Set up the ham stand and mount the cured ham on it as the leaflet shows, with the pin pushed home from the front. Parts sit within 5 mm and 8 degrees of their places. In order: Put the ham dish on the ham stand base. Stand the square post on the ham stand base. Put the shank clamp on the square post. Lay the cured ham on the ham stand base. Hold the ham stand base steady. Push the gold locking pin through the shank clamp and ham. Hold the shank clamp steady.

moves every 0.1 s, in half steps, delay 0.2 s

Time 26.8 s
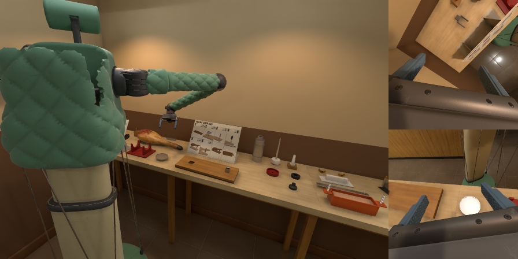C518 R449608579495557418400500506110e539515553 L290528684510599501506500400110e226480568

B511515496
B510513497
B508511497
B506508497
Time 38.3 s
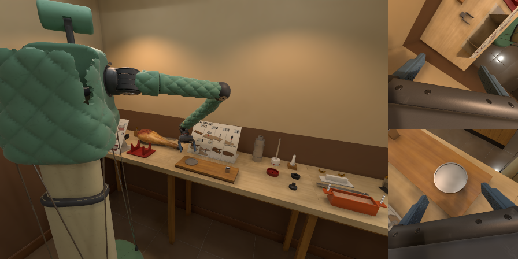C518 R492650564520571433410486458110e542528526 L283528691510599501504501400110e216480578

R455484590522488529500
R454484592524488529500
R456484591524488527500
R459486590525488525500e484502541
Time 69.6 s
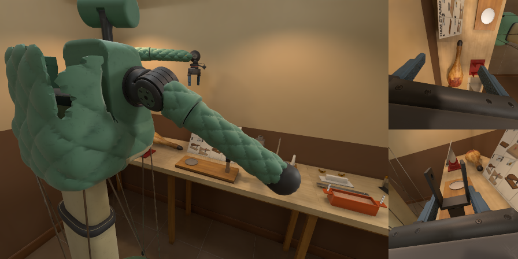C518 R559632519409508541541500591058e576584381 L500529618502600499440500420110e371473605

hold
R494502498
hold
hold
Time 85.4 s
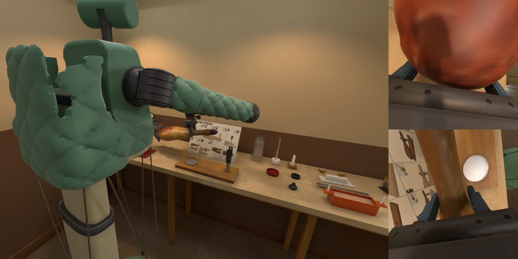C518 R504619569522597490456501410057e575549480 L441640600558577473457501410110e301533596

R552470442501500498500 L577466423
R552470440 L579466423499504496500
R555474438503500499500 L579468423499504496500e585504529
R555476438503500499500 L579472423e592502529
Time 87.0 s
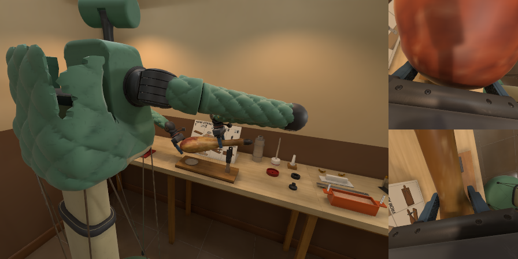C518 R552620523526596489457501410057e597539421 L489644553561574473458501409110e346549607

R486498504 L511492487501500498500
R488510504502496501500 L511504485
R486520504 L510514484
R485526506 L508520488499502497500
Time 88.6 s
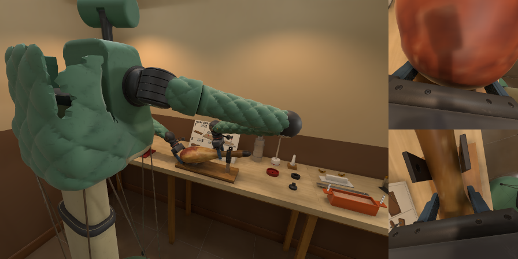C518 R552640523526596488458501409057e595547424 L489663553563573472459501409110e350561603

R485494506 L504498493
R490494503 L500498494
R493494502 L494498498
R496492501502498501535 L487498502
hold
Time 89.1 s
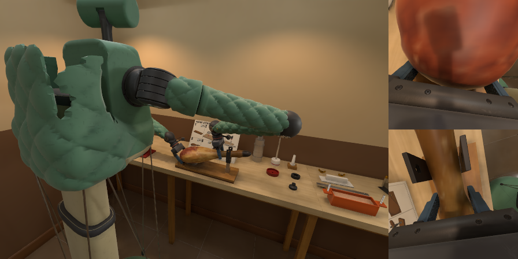C518 R552640523526596488458501409057e595548424 L489663553563572472459501409110e350561603

L487498502
R498496499
hold
hold
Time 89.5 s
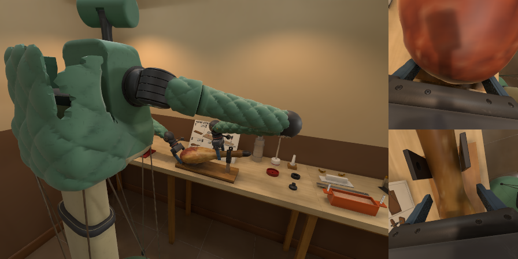C518 R552639523526596489459501409092e595547424 L488663553563573472459501409110e349561603

hold
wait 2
R496494501
hold
hold
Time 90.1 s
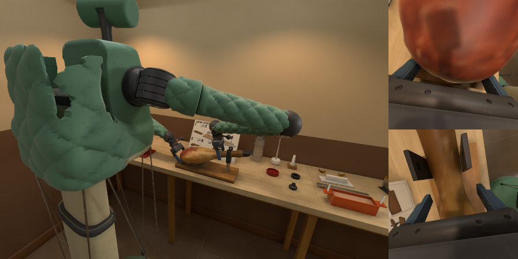C518 R552640523526596489459501409092e595547423 L487663553562573472458501409110e349560603

hold
R491476501 L496494501504500506500
R486454504 L493490502509500516500
R484440505 L489482502511500523500e540466514
R482438502 L484474503512500527500e545454517
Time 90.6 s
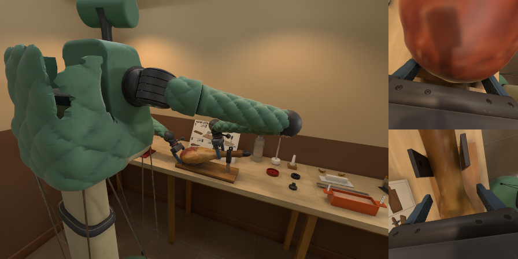C518 R551637524526596489459501409092e595547424 L487663553560576474458501409110e349560604

R487428502502500505500 L477452507514500528500e538442519
R492418497505500510500 L471434509514500528500e531430521
R511416487506500513500 L473428510511500523500e521432518
R527418476506500515500 L473440510509500518497e517444512
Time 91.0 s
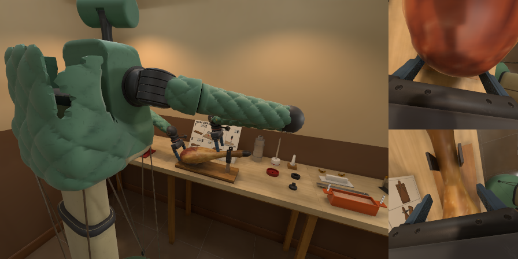C518 R549623525524597491459502409092e596542423 L484657555544588481458501409110e355552607

R543418468505500516500 L465462522506500515500e501454509
R548418466507500517500 L454480537502500511492e484464505
R549418468507500517500 L440486560502500511500e461464504
R543422472506500515500 L428486575504498514495e455462502
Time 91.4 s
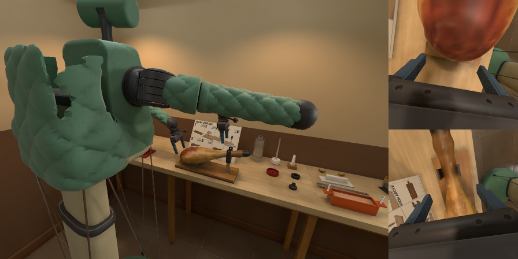C518 R556606519513599495459501409092e598534410 L477646559533594487458502409102e356539609

R535430478504500512500 L419488582506498515500e454462499
R523446482505500510500 L420490580506498515495e454468497
R512468489 L420492580505498516500e454468497
L420492579505498516495e460476495
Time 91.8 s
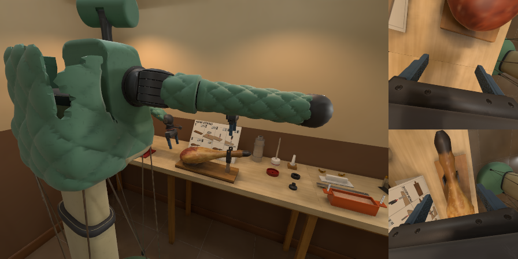C518 R564591514503600500459501409092e598526394 L463644575524597490459500409092e344531610

L419494582505498516500e456478493
R496498499 L419496582506498515495e462476493
L419494582507498515500
L419490582507500515494
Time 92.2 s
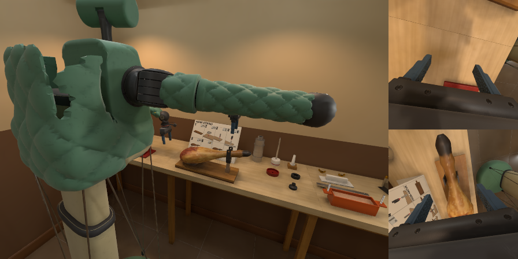C518 R566589513501600501459501409092e597525391 L446643592513599493461499408082e332524608

L422490581505500516500
L422488581505498516495e475484494
R498496499499500502500 L422490581507498515500e485484495
Re502500518 L419490582507498515495e479490493
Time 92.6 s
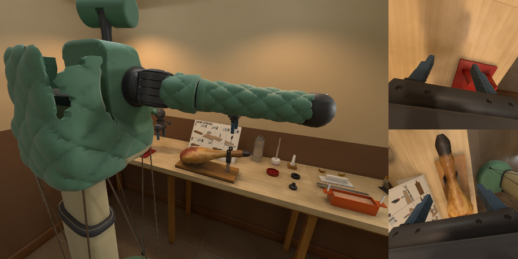C518 R565589513501600501459501409092e597525390 L430642610502600497461498408071e322520606

L424494580506498515500
Re501512515 L422498581507498517495e475524492
L427490583507498515500e485516495
R496498499e501504515 L426494580507498515495e497506501
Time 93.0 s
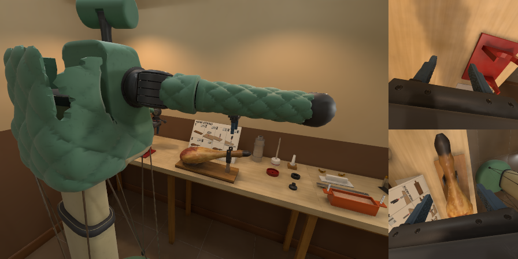C518 R565589513500600500459500409092e597525390 L414641627491600502463498407061e315517603

L429490586507498515500e504500501
L429488584507498515500e509496503
Re501508515 L424496580506498515500e509500505
L424490582507498515500e508500503
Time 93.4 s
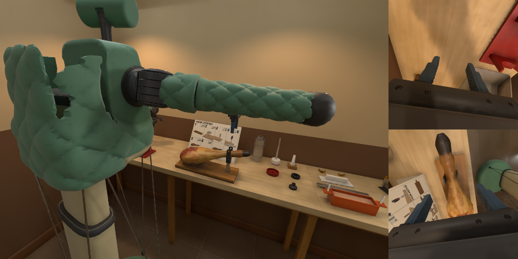C518 R565588513500600500459500409092e597525391 L398640646480598506464499407056e310518601

L424490582507498515500e504522501
L424488582507498515503e506524502
L424494582507498515500
L429492584507500515497
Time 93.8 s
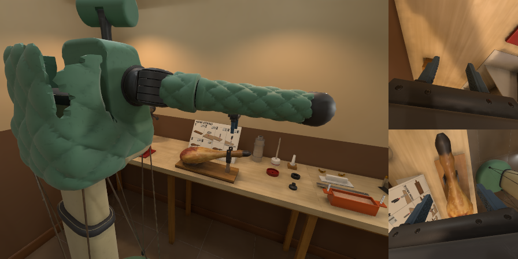C518 R565589513500600500459500409092e597525391 L382639663470595510466499406056e308518600

L427496583507500515500
L430496575507498515500
L438494563506498513500
L456492548505500510500e537506515
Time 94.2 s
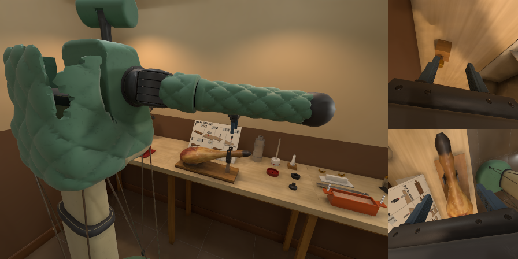C518 R565589513500600500459500409092e597525391 L367638681460590514467500406056e308520601

L476494526
hold
L499496496
hold
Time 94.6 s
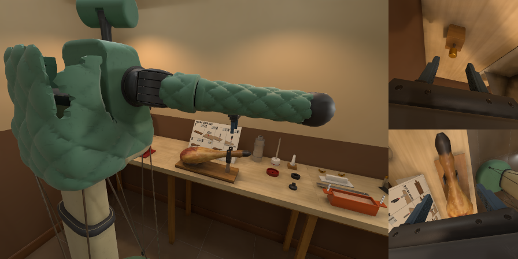C518 R565589513500600500459500409092e597525390 L359638691455588516467500405056e311521602

hold
hold
R501500496
R503500497 L501496498
hold
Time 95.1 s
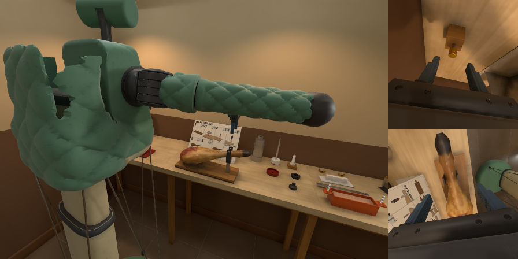C518 R565589513500600500459500409092e597525390 L359638690454588516467500406056e311521602

L501496496
hold
hold
L489516502
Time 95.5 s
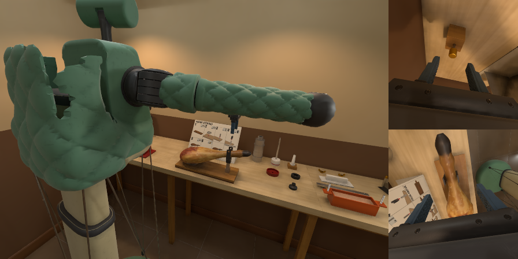C518 R566589513500600500459500409092e597525390 L359638690454588516467500406056e311521602

L478536507
L472546507
R499498497 L475542506
L475536506
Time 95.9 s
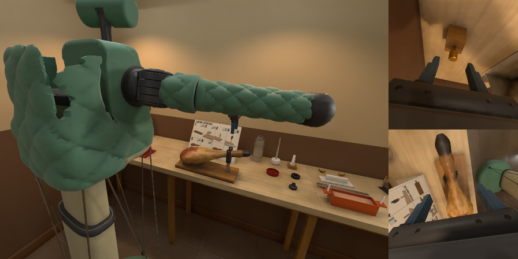C518 R566589513500600500459500409092e597525390 L356643691454588516467500405056e312523602

L480528504
L489514501
hold
hold
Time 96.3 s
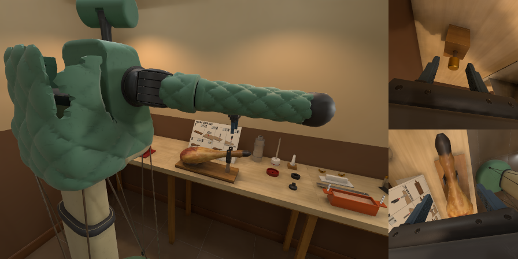C518 R565589513500600500459500409092e597525390 L352651693454588516467500405056e313528602

L499494497502500501460
L499496497502500501460
L499496497500500500460
L501496496500500500460
L501496496500500500479
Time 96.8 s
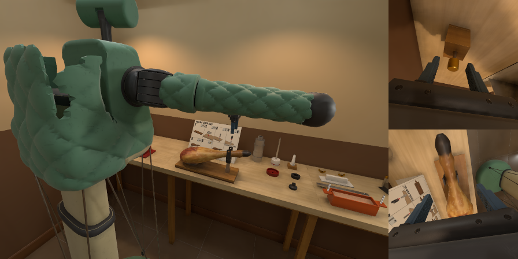C518 R565589513500600500459500409092e597525390 L352652693454587516467501405049e313528602

hold
L499496497
hold
hold
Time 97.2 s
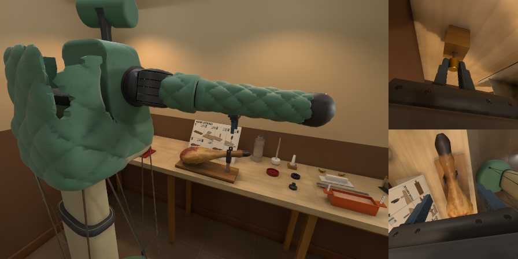C518 R565589513500600500459500409092e597525390 L352652693454587516467500406021e313528602

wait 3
L499494497
hold
hold
L499496497
hold
L499492497
L499470497
L499448497
L501432496
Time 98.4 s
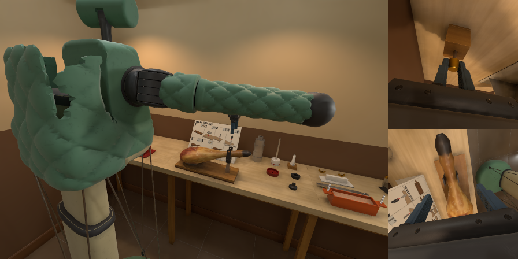C518 R565589513500600500459500409092e597525390 L351651693454587516467500406021e313528602

L507426492e499472502
L524432474506496496500e494472500
L543442455511492493500
L563456439516490491500
